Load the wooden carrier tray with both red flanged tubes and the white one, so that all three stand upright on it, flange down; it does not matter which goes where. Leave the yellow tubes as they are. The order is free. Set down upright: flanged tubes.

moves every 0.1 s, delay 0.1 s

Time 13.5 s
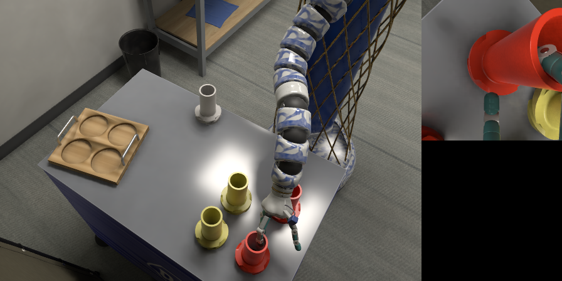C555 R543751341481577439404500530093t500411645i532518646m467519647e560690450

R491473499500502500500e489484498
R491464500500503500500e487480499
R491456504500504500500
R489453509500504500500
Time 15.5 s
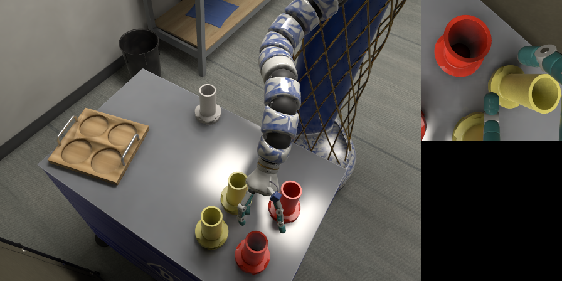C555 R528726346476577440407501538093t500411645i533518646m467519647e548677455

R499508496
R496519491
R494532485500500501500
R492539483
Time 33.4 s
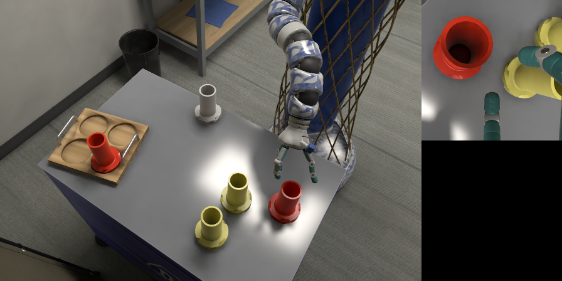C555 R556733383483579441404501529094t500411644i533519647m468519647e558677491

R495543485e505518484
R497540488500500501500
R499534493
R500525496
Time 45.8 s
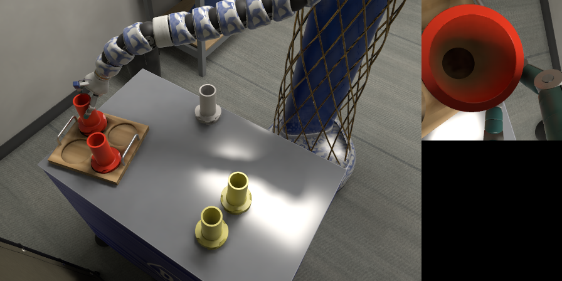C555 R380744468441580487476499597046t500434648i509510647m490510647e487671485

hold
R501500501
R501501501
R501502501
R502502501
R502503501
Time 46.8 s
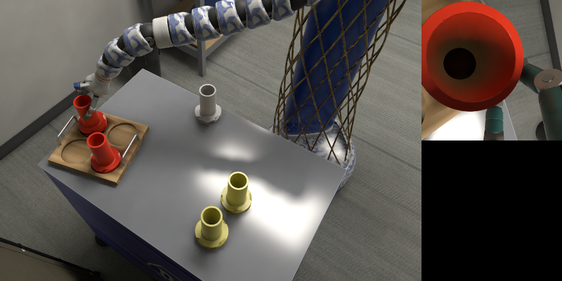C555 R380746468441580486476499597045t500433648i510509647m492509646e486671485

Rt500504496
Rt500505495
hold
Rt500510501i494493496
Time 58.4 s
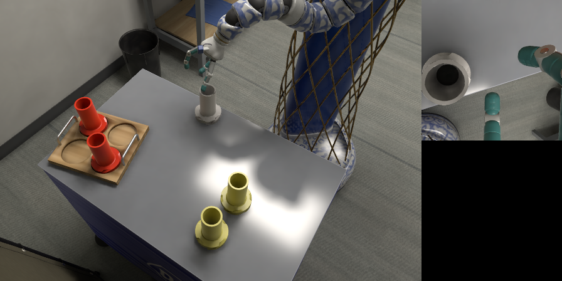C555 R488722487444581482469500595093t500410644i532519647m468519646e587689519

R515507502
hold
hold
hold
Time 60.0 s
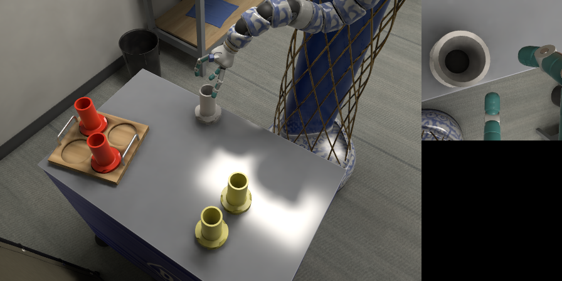C555 R494734488444581482469500595093t500410644i532519647m468519646e595691521

R499541500
R500535501
R501526500
R502515500
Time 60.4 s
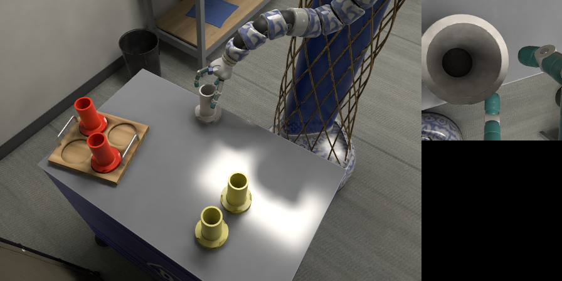C555 R493748487444581482469500595093t500410644i532519647m468519646e596696522

hold
hold
hold
Rt500509503i491495500m509494501
Rt500512503i492495503m508495503
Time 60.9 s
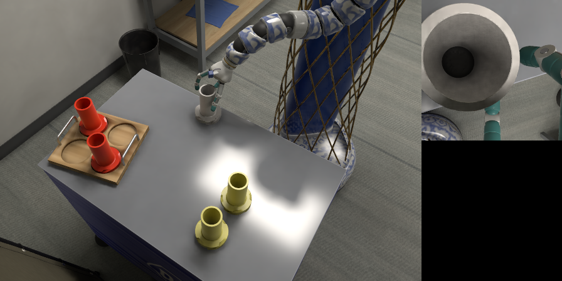C555 R494751487444581482469500595093t500411644i532519647m468519646e596697521

Rt500512502i489494500m510494501
Rt500513501i487493499m512493499
Rt500514500i485491496m514492497
Rt500511500i486492496m514492496
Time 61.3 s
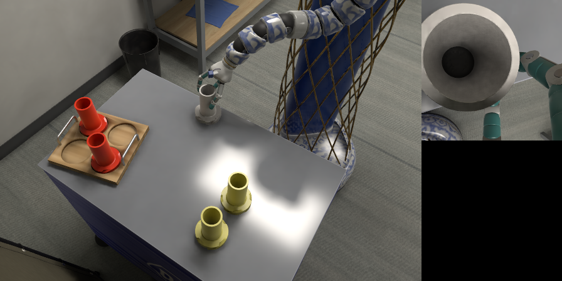C555 R494751487444581482469500595057t500430647i517510647m483510647e596697521

Rt500510499i486492495m513492495
Rt500509499i486491494m513491494
Rt500509500m513490494
Rt500510502m512488493
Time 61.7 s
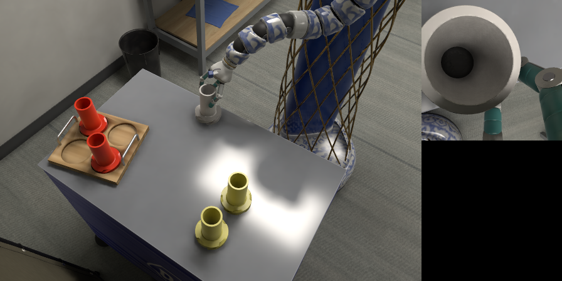C555 R494751487444581482469500595045t500432645i509507646m491507646e596697521

Rt500512504m512487492
Rt500514506m511487492
Rt500517506
R500497500
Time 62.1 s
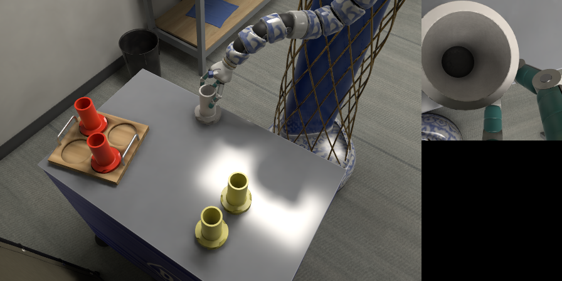C555 R494751487444581482469500595044t500430648i507507646m492507646e596697521

R497488499
R492475498
R485461495
R477452493499499500500e469487495
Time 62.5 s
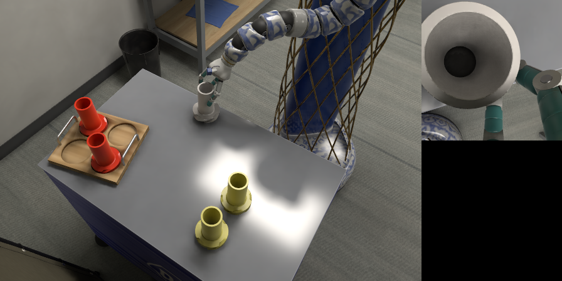C555 R492746487444581482469500595044t500432649i507508646m492508646e595696521

R466450489e456487492
R456453486e446487488
R449464483e440488484
R444472481e438488482
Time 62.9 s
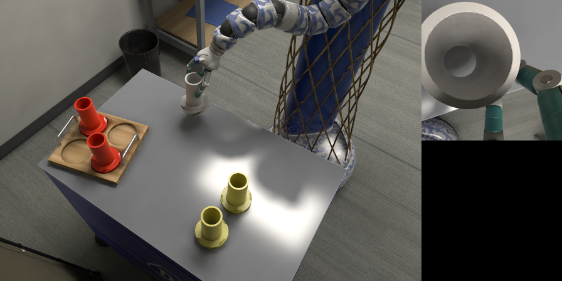C555 R480730483444581481468500595044t500432649i507508646m492508646e582692518

R441480480e437489481
R440485479e438489480
R440491479e440489480
R439494478
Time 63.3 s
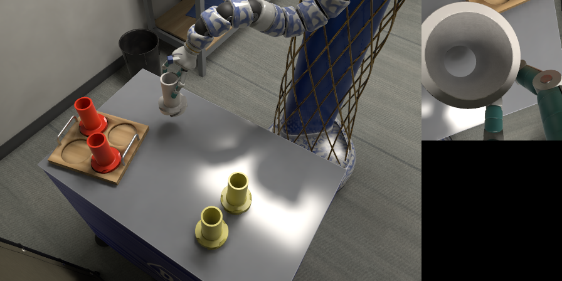C555 R456724474445581481468500595044t500432649i507509646m492508646e554687509

R439497478
R439498479
R440499479
R441501479
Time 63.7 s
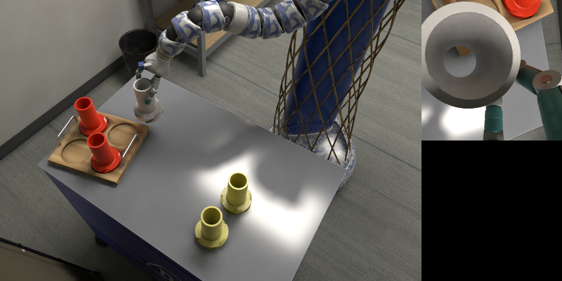C555 R436724467445581481468500595044t500432649i507509646m492508646e539683503

R442503479
R446508481
R458512485
R472514490
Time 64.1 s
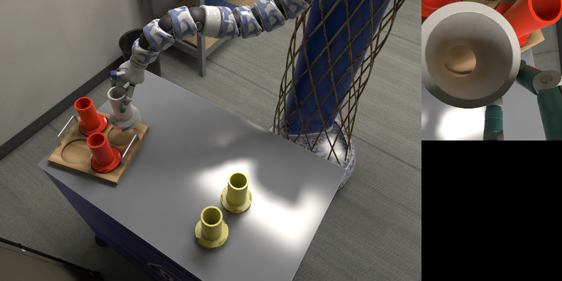C555 R415726460445581481468501595044t500432649i507509646m492508646e520676495

R487511495
hold
hold
hold
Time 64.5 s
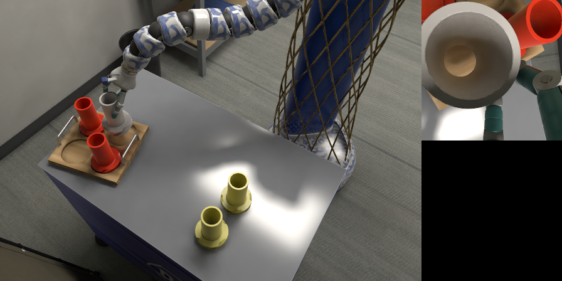C555 R410730458445581481468501595044t500432649i507509646m492508646e513674492

hold
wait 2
R500499501
hold
hold
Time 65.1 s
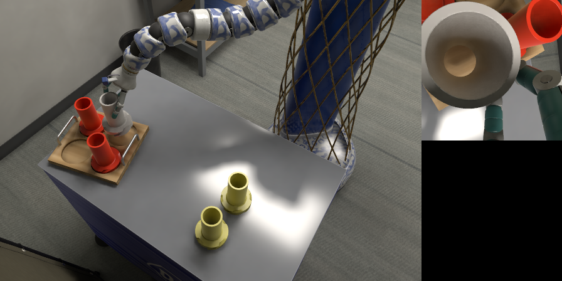C555 R410730458444581481468500595044t500432649i507509646m492508646e513674492

R501498501
hold
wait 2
R502507501
R503516501
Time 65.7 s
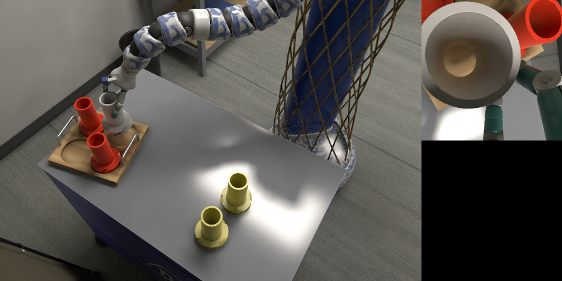C555 R410730458444581481468500595044t500432649i507509646m492508646e513674492

R504523501
R504524501
R503521501
R501517500
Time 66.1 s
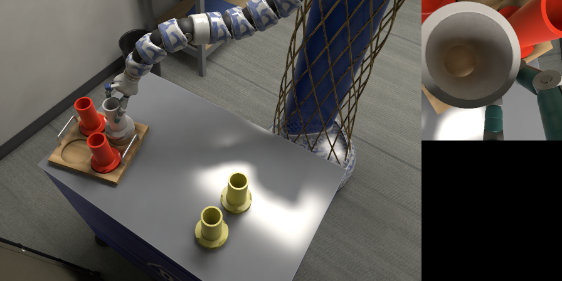C555 R410739458445581481468500595044t500432649i507509646m492508646e514677492

R501514500
R502511501
R502505501
hold
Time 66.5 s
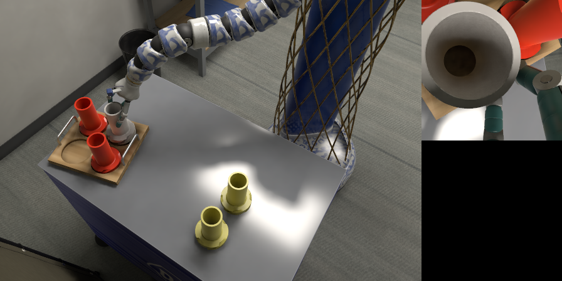C555 R411744458445581481468500595044t500432649i507509646m492508646e514678491

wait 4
R501499500
hold
R501500500
R501500500
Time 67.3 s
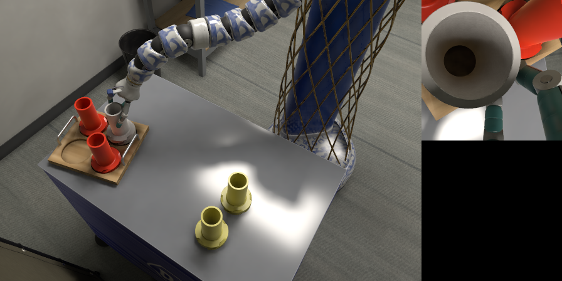C555 R411744458445581481468500595044t500432649i507509646m492508646e514678491

R501501500
R501502500
R501503501
R501503501
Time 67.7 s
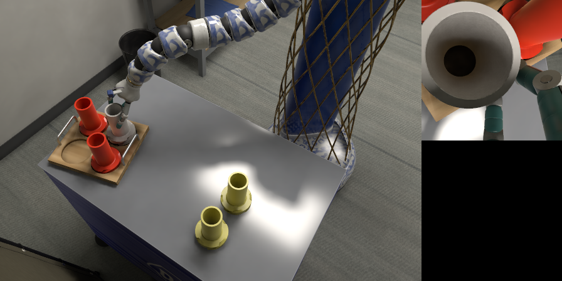C555 R411745458444581481468500595044t500432649i507509646m492508646e514678491

R501504501
R501505500
R501506500
R502506500
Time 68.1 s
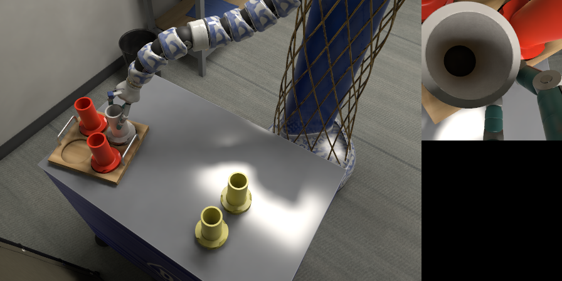C555 R410747458444581481468500595044t500432649i507509646m492508646e513678491

R502504501
hold
hold
Rt500490497i509505499m492505499
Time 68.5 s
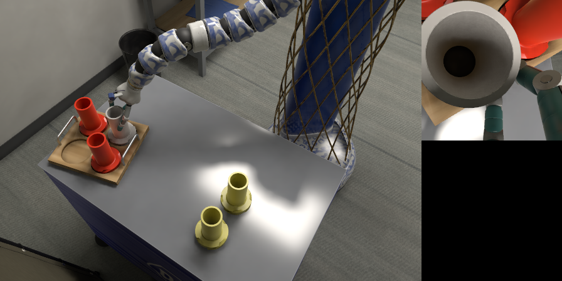C555 R411749458445581481468501595044t500432649i507509646m492508646e513679491

Rt500489498m491505499
Rt500488498i510503499m491504499
Rt500492498i511504499m490504499
Rt500492498i514505501m487505501
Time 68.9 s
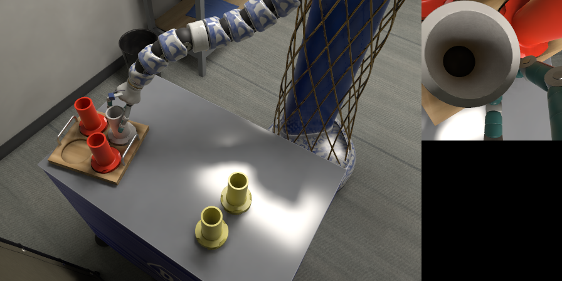C555 R411749458445581481468501595063t500420647i516512645m485512645e513679491

Rt500492498i515507502m485507502
Rt500493498m488506502
hold
Rt500499499
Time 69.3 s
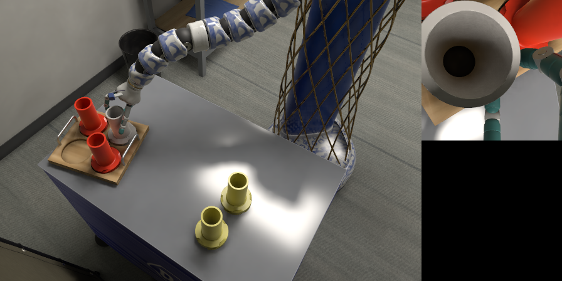C555 R411749458445581481468501595091t500411644i531519646m470518646e513679491

Rm498500500
Rt500501500i501500500
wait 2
R502490501
R504479501
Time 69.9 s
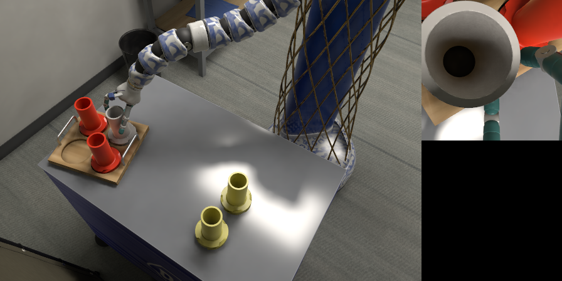C555 R411749458444581481468501595093t500411644i532519646m468519647e513679491

R507466502
R510458503
R512451504
R514448505
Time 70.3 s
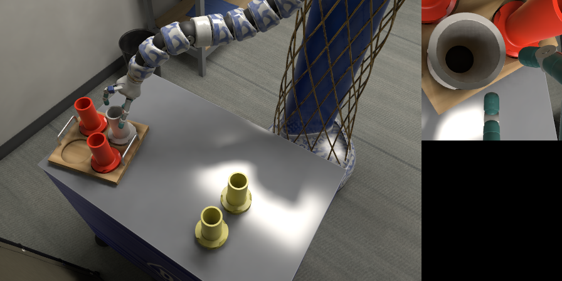C555 R413737459445581481468500595093t500411644i532519646m467519647e517677493

R517451506
R517457506
R515464505
R513473504
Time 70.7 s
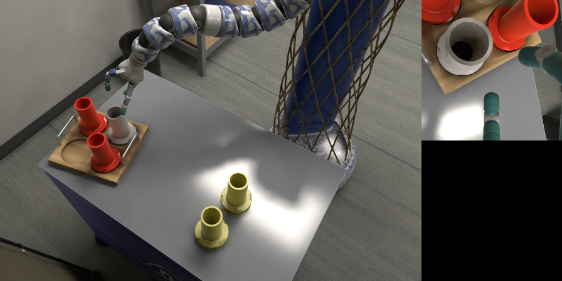C555 R419721461444581481468500595093t500411644i532519646m467519647e521675496

R507482502
R504492501
hold
hold
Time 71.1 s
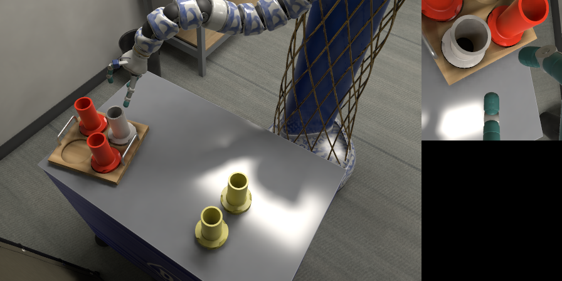C555 R421715462444581481468501595093t500411644i532519646m467519647e522674497

hold
hold
hold
R501498500
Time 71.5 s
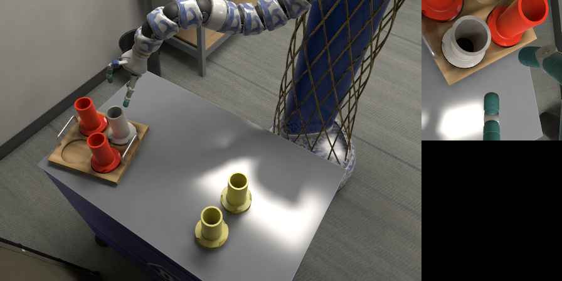C555 R421715462445581481468501595093t500411644i532519646m467519647e522674497

hold
R501498500
hold
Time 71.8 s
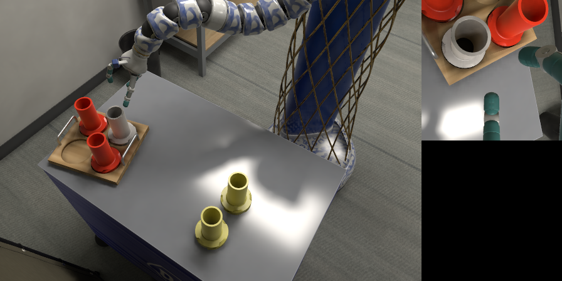C555 R421715462445581481468501595093t500411644i532519646m467519647e522674497

hold
hold
hold
hold
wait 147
done
